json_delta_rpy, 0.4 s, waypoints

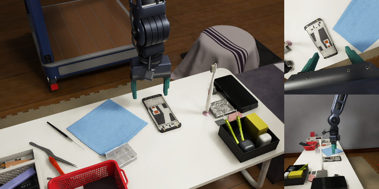R 896 -1 69, 0 0 -100, -24 -97 0, 85. Camera 1554 -300 716, -68 28 -67, 39 92 -1

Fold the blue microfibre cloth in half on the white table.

{"arm": {"position": {"x": 8.8, "y": -10.2, "z": 4.2}, "rotation": {"roll": 0.0, "pitch": 0.0, "yaw": -4.5}}}
